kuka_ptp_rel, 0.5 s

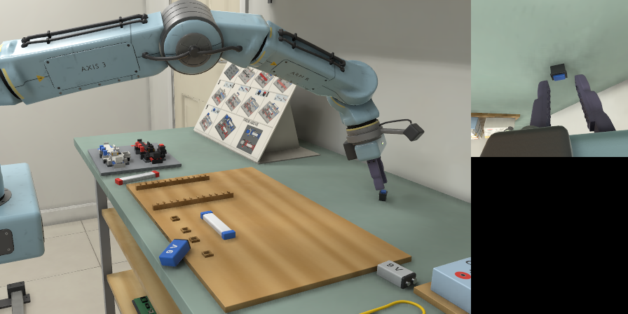R joints 21 72 24 45 -60 64 -142, 788 -213 39, 22 -26 -94, 76 65 0, 30. Torso joints 526. Base. Camera 154 -877 333, 42 87 -27, 90 -44 0

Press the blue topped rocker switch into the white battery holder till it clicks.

PTP_REL {A1 -0.28, A2 1.93, A3 -0.13, A4 -2.23, A5 0.07, A6 -0.28, A7 -0.64}
